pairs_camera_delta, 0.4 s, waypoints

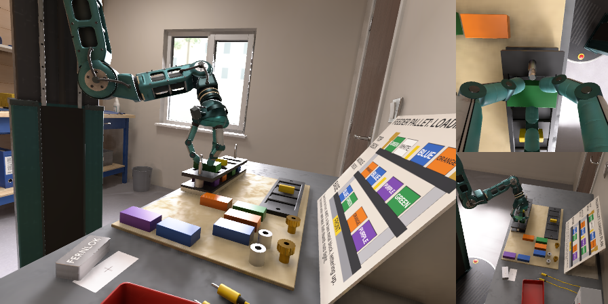R -60 21 646, -13 99 11, -64 -17 75, 32, tips 0 -20 150, 17 10 150, -29 17 153. Base. Camera 235, 10 -98 -17

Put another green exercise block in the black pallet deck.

position x=+0 y=+3 z=+1 rotation rx=-4.7 ry=-2.2 rz=+1.2 grip=-15 thumb thumb_x=+0 thumb_y=+3 thumb_z=-1 index index_x=-7 index_y=-4 index_z=-3 middle middle_x=+18 middle_y=-10 middle_z=-7 | base forward=+0 left=+0 turn_left=+0.0
